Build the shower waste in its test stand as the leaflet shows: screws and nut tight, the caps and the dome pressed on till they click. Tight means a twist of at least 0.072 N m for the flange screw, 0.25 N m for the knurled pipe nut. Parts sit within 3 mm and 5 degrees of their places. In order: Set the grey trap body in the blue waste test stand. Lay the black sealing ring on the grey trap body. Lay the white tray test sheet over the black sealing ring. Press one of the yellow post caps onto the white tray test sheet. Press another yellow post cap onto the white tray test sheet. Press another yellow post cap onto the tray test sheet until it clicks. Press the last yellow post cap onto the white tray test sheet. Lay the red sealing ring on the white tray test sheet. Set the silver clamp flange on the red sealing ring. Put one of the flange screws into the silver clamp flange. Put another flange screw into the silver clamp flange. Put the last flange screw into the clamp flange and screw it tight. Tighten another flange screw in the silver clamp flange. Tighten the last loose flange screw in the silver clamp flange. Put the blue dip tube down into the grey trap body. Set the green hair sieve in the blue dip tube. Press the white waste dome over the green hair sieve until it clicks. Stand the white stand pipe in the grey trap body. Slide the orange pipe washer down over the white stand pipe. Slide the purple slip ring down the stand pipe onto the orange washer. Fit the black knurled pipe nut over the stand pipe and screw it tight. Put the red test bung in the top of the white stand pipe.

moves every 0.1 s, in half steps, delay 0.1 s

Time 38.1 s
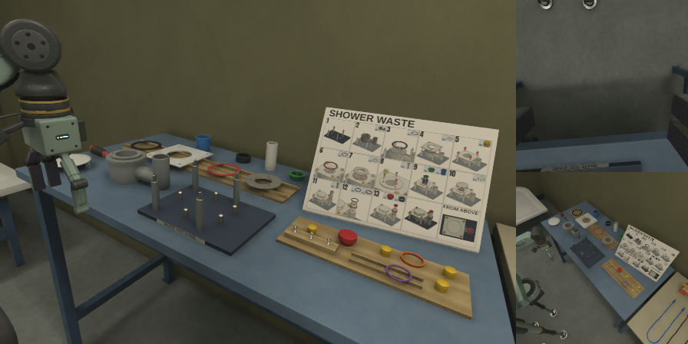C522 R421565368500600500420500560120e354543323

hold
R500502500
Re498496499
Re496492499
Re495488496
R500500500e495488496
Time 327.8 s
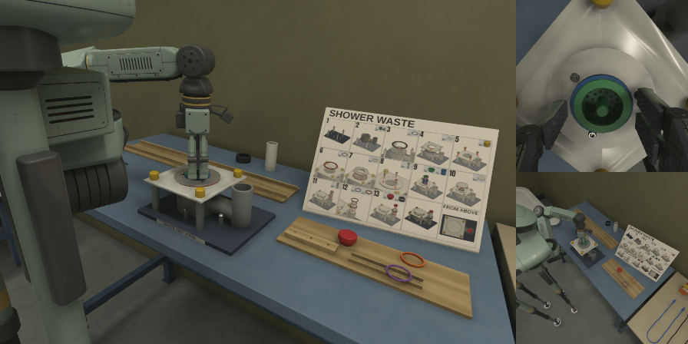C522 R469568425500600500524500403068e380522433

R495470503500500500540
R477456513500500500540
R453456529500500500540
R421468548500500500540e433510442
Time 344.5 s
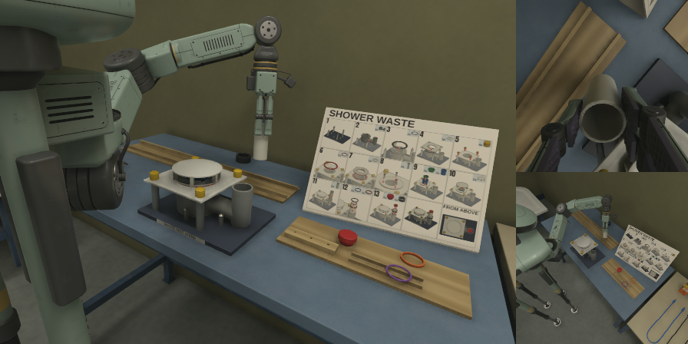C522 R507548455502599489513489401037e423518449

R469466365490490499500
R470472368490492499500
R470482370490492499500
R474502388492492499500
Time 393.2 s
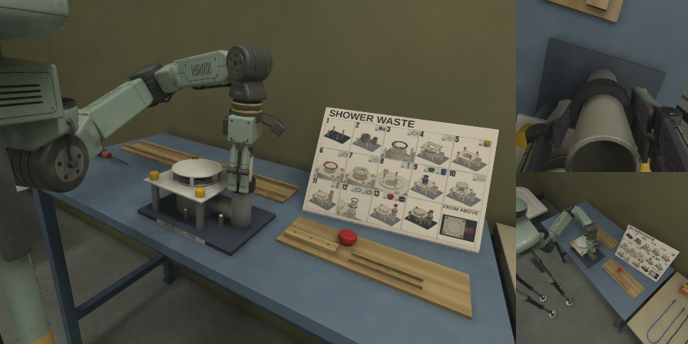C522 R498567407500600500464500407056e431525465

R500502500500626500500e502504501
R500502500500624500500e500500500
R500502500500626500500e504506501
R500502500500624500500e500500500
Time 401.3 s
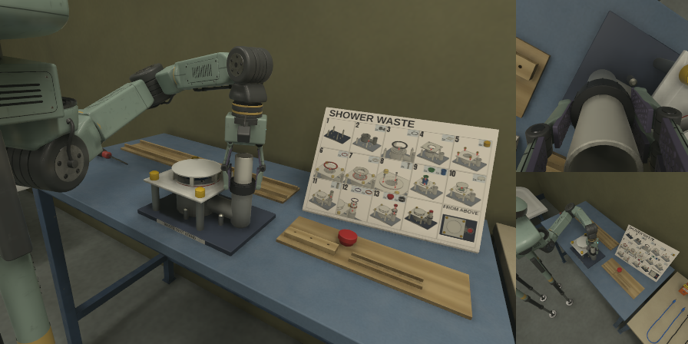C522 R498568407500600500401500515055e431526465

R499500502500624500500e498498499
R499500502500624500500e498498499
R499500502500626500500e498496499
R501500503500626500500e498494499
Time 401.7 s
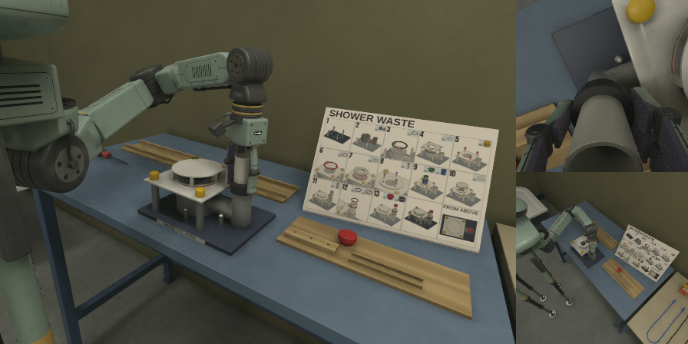C522 R498568407500600500459500591055e431526465

R502500501500626500500e502502501
R502500501500616500500
R502500501500574500500
R502500501500530500514
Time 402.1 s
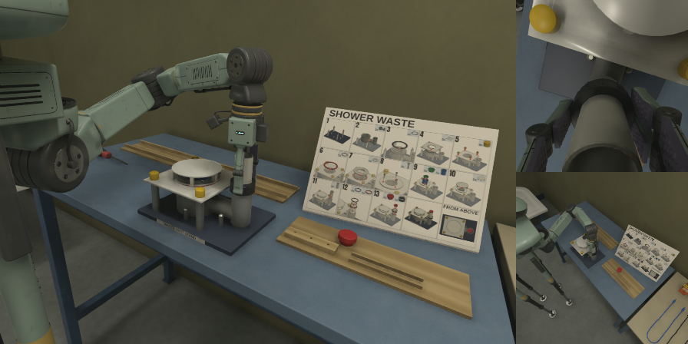C522 R498568407500600500534500594055e433529466

R502500501500506500512
hold
R500500500
hold
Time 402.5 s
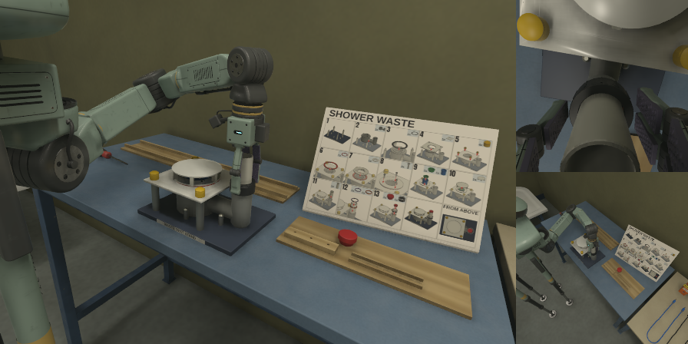C522 R498568407500600500537500593069e433530466

hold
hold
hold
R500500500500454500500
R500500500500408500500
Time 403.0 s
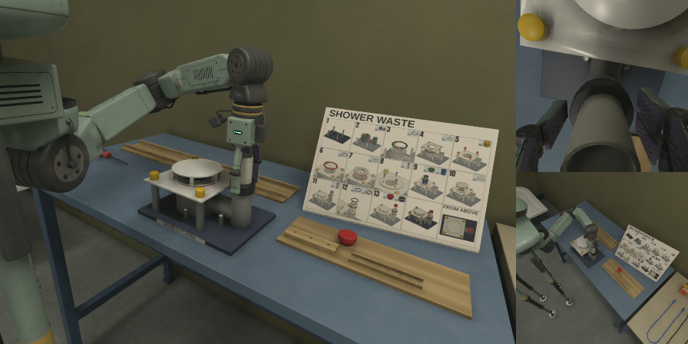C522 R498568407500600500535500594068e433529466

R499500502500384500500
R500500500500386500500e473444487
R500500500500384500500e480460491
R500498500500382500500e489478494
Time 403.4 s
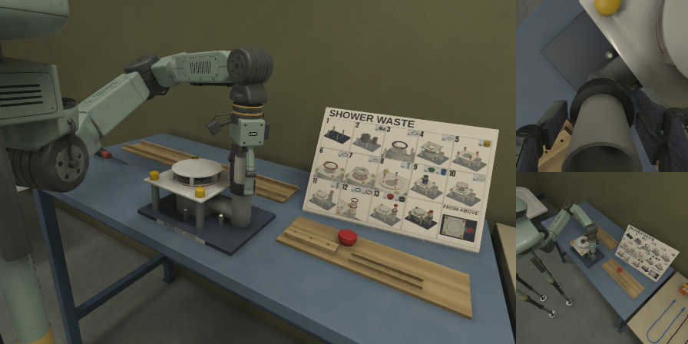C522 R498568407500600500447500585067e428518463

R500500500500384500500e499502502
R500500500500386500500e497502501
R500500500501384498500e499504502
R500500500500384500500e499504502
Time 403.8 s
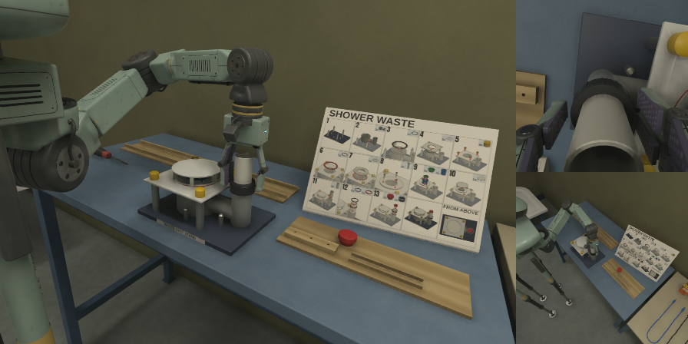C522 R498568407500600500402500517067e428518463

R500500500500386500500e497498501
R500500500500384500500e502502501
R500500500500384500500e500500500
R500500500500384500500e502504501
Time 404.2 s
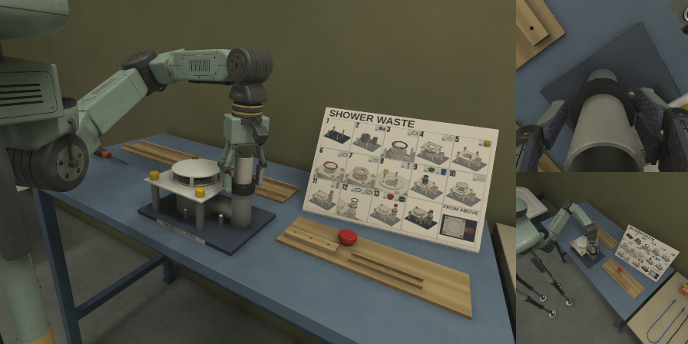C522 R498568407500600500420500440067e428518463

R499500502500386500500e494492498
R500500500500384500500e496494499
R500500500500384500500e500498500
R501500498500384500500e498496499
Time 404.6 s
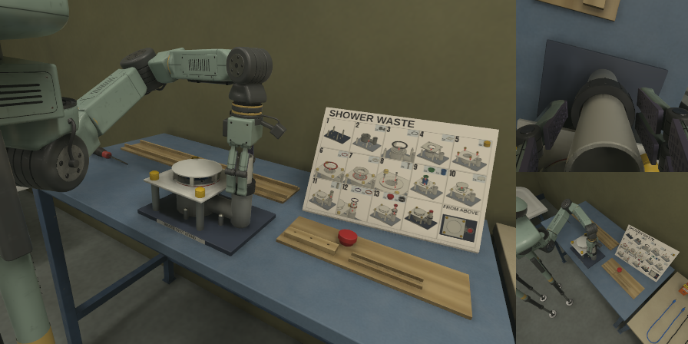C522 R498568408500600500490500400067e427517463

R500500500500384500500e500502500
R500500500500384500500e498498499
R500498500500382500500e499502502
R500500500500384500500e501504503
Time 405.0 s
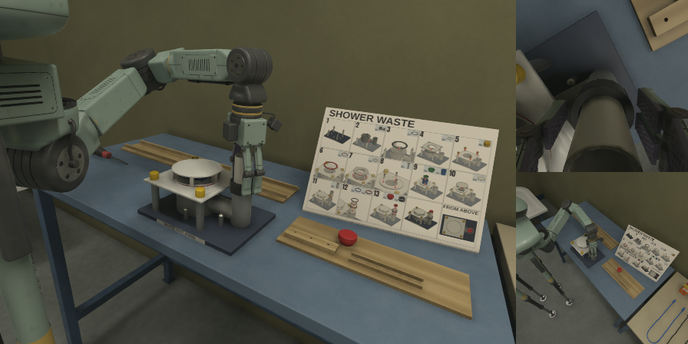C522 R498568408500600500567500425067e427517463

R500500500500384500500e500500500
R500500500500386500500e500500500
R500500500500384500500e495490496
R500500500500394500500e500500500
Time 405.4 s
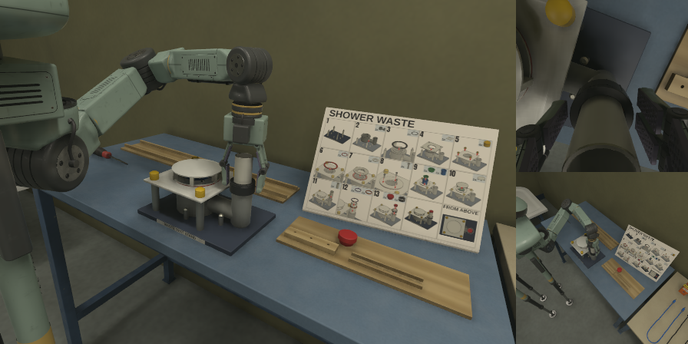C522 R498568407500600500599500489067e427517463

R500500500500432500500e503508503
hold
R500500500500496500500
hold
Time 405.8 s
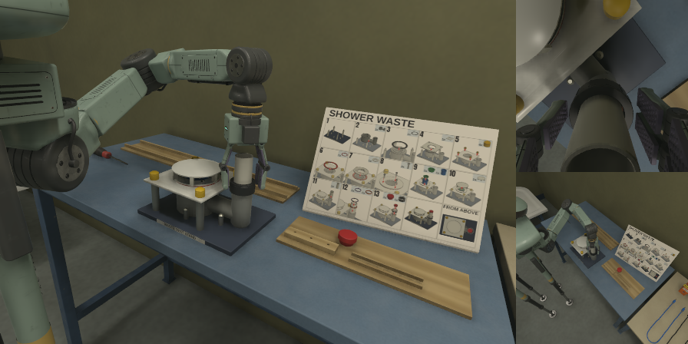C522 R498568407500600500596500530068e427518463

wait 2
R500500500500500500460
R500500500500500500460
R500500500500500500460
R500500500500500500460
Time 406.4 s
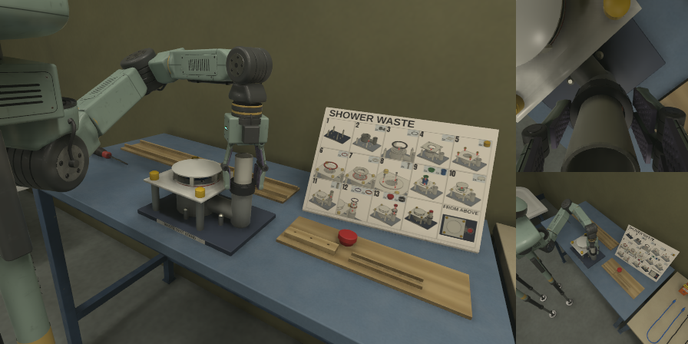C522 R498568407500600500596500530057e427517463

R500500500500500500490
R500500500500500500490
R500500500500500500490
hold
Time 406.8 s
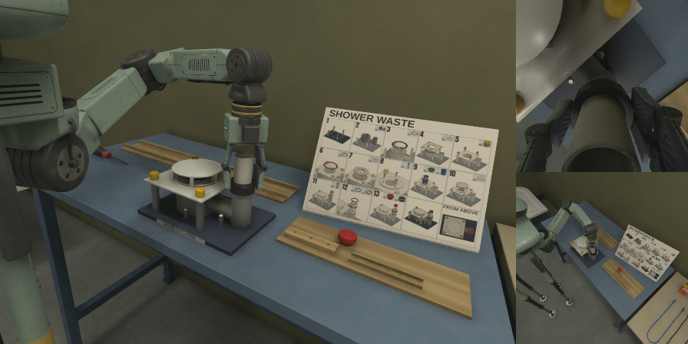C522 R498568407500600500596500530056e427517463

R500500500500508500500
R500500500500550500500
R502502501500596500500e521548513
R502502501500620500500
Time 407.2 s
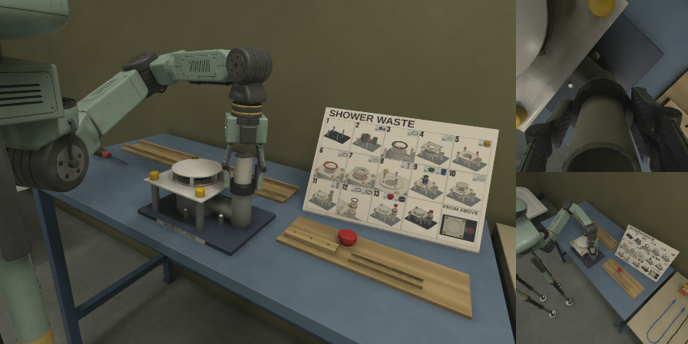C522 R498568407500600500600500496056e429522464

R500502500500624500500e515532507
R500502500500624500500e508516503
R500502500500624500500e500502500
R500502500500626500500e496492499
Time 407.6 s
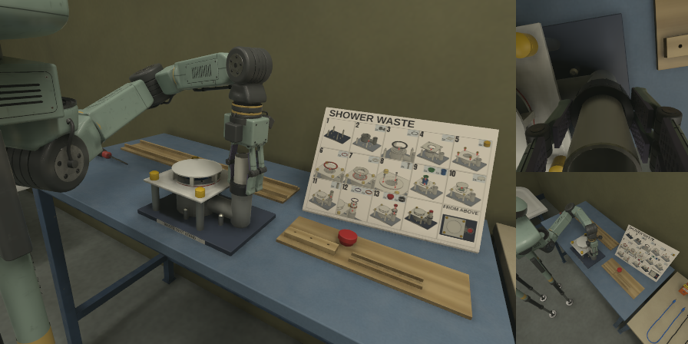C522 R498568407500600500560500420056e431527465

R500502500500626500500e500500500
R500502500500626500500e498498499
R500502500500622500500e500500500
R500502500500624500500e500500500
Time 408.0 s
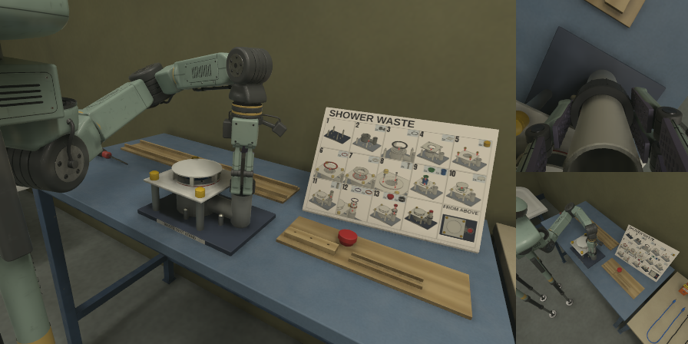C522 R498568407500600500485500401056e431526465

R500502500500624500500e500498500
R499502502500624500500e502504501
R499502502500626500500e500500500
R499502502500626500500e502506501
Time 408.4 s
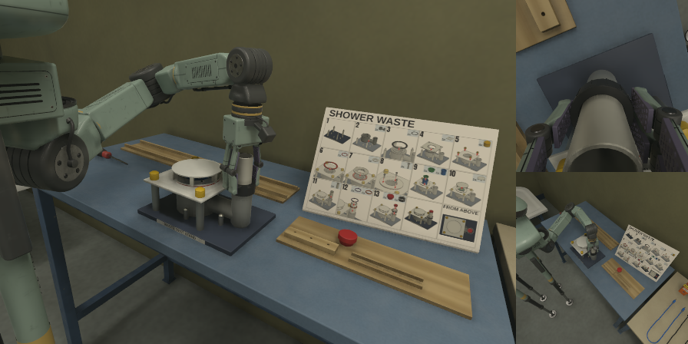C522 R498568407500600500414500449056e431526465

R502502501500626500500e500500500
R502502501500626500500e500500500
R501502503500624500500e500502500
R501502503500624500500e498498499
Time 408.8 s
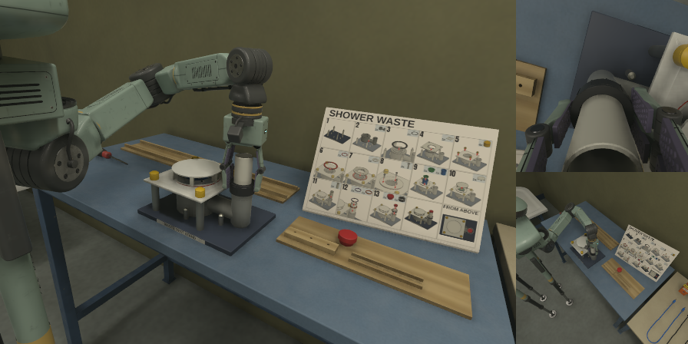C522 R498568407500600500412500547056e431526465

R501502503501624498500e502506501
R502502501501624498500e500500500
R502500501500624500500e502502501
R499502502500628500500e500502500
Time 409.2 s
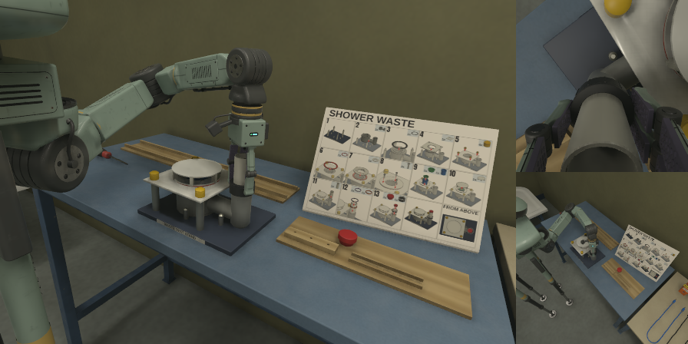C522 R498568407500600500468500595056e431527465

R503500503501622498500
R505500504501582498500
R501500503
hold
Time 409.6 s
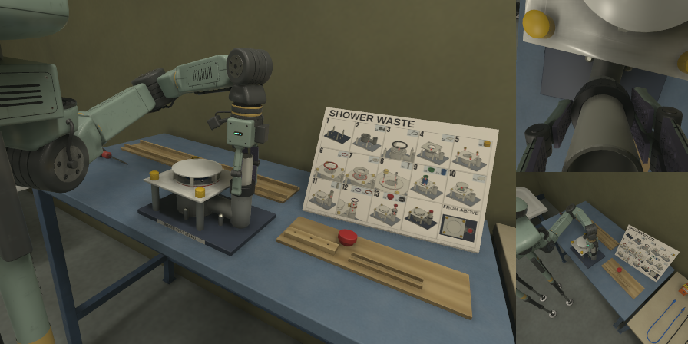C522 R497568407500600500533501594056e432529466

hold
R503500503501504498514
R503500503501504498512
hold
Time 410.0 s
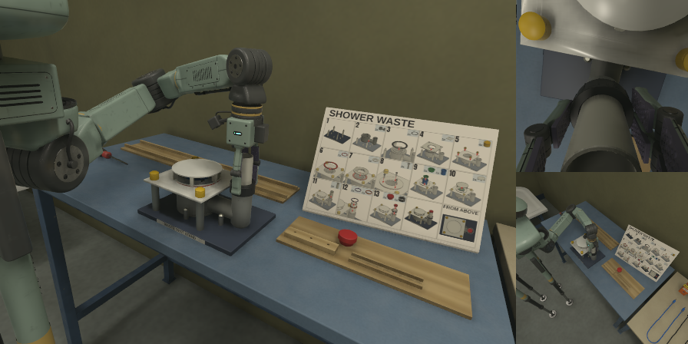C522 R498568407500600500535500594060e432530466

hold
hold
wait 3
R500486500
R500466500
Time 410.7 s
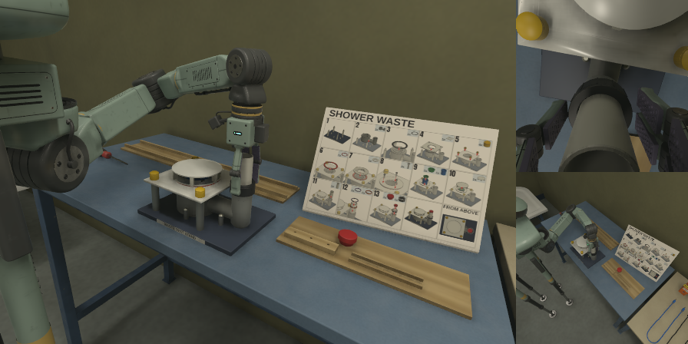C522 R498568408500600500536500593067e432530466

R500438500
R501418498e504452482
R501408498
R505416497500500500490
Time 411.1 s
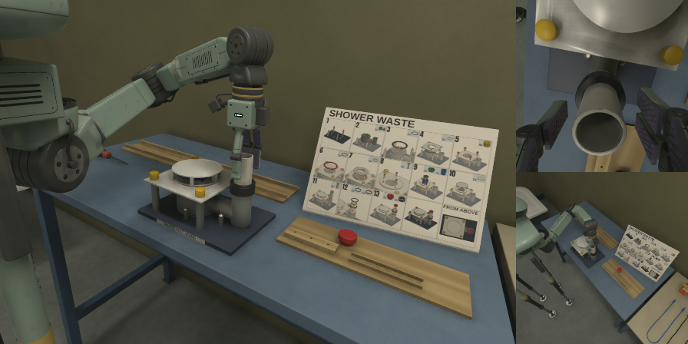C522 R498554407501600500536500593067e433521463

R525444496499498502500
R551476492501494503500
R587514487502490501500
R610538480501486498500
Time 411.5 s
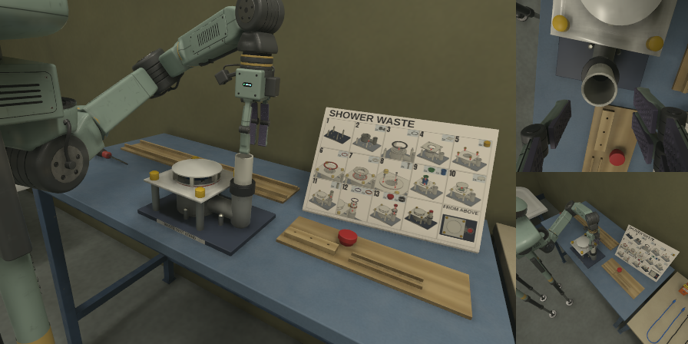C522 R503544407500600500534500594058e438517459

R624558476501482498500
R623566473501480498500
R623572473501478498500
R622578475501478498500
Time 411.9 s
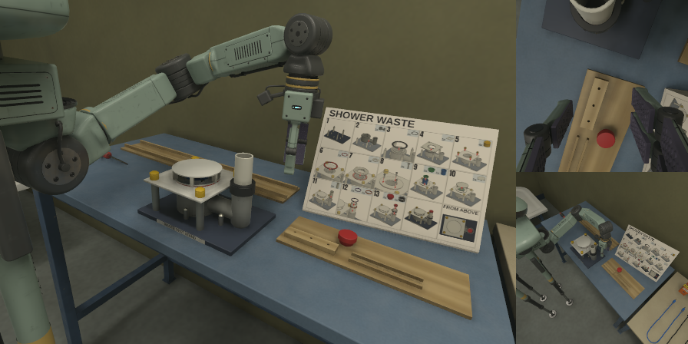C522 R526554402499600500523500597057e455519451

R616582480501480498500
R607586481499482496500
R588588483499484496500
R561582489501488496500
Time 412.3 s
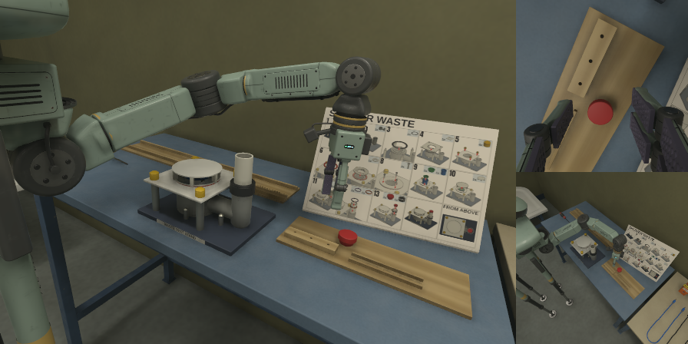C522 R551571397499600500508501600057e473527438

R535564495
R515542501
R504522501501498498500
hold
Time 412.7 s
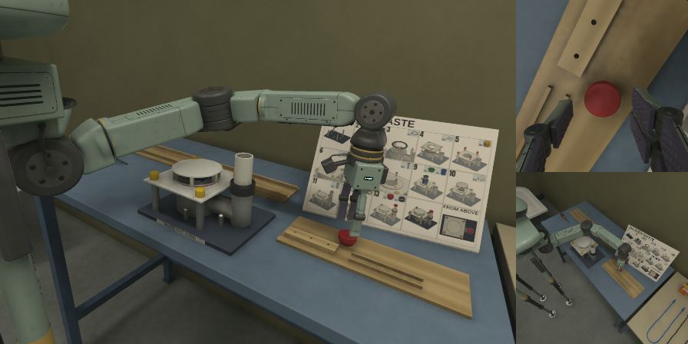C522 R559584396500600500503500600058e478534434

hold
hold
R500504500
R500510500
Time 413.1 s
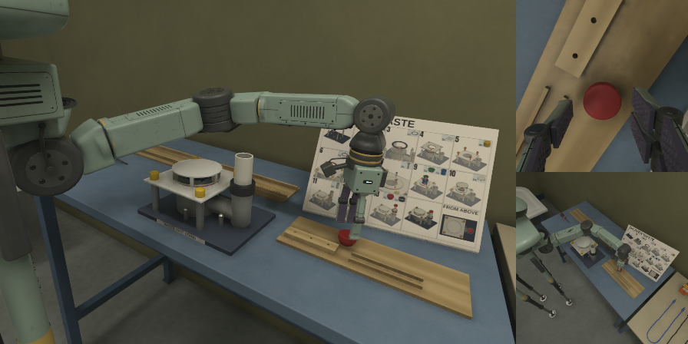C522 R559585396500600500502500600058e478534434

R500518500
R500522500
R499520502
R497514501
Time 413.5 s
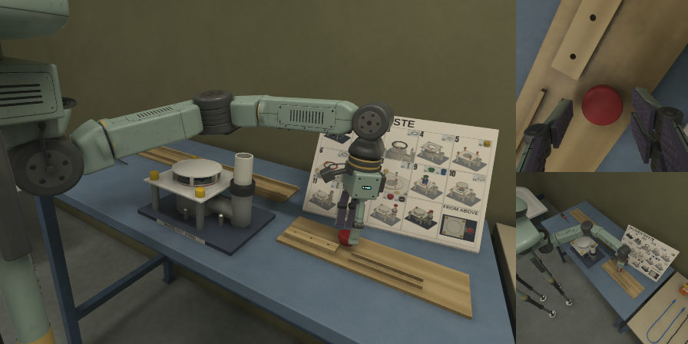C522 R559588396500600500502500600057e478536435

R498508499
hold
hold
R502500501500500500460
R502500501500500500460
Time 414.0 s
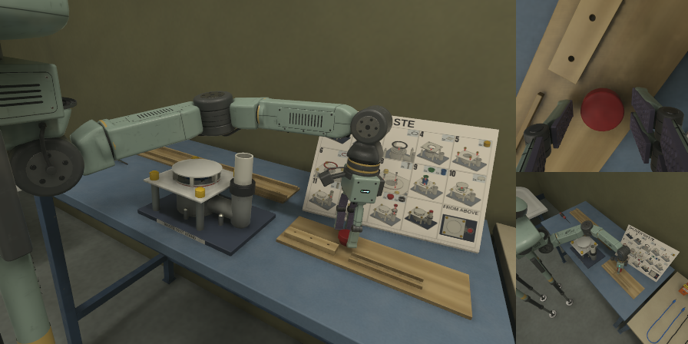C522 R559590396500600500502500600058e478537435

R500500500500500500460
R498500499500500500460
R500498500500500500460
R500498500500500500490
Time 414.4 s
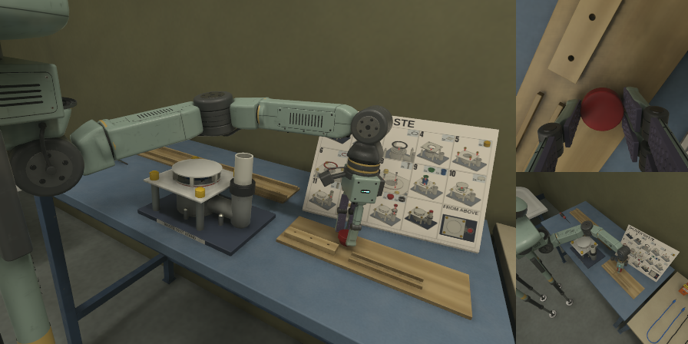C522 R559590396500600500502500600040e478537435

R500500500500500500490
R500500500500500500490
hold
R500500500
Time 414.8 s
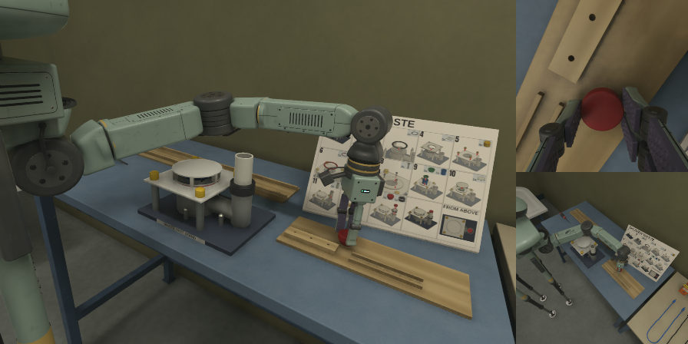C522 R559590396500600500502500600039e478536435

hold
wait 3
R498484499
R494464500
R475436504
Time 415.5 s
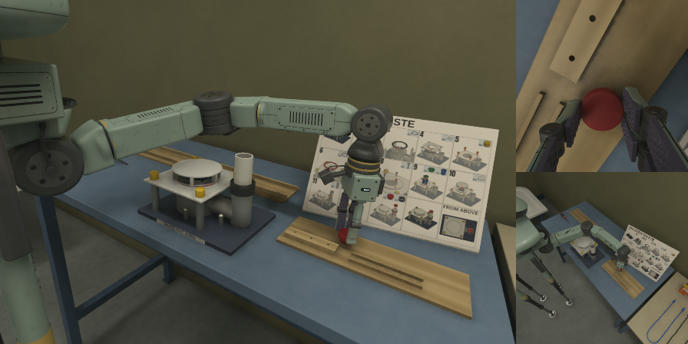C522 R559587396500600500502500600039e478535435

R453414510
R428402514
R410404518
R394408520e424446551
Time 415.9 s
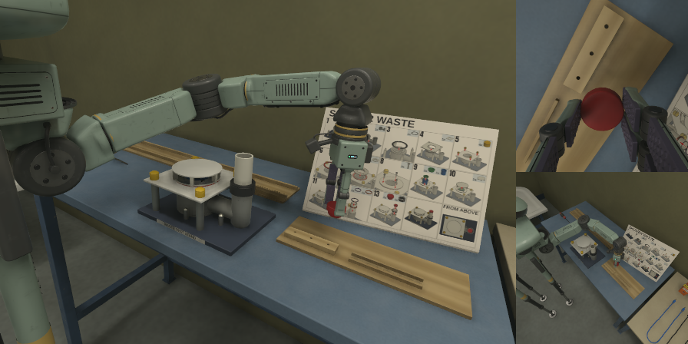C522 R545568399501600501502499600039e468525443

R390412520e419448547
R386414521
R386420521
R384426520
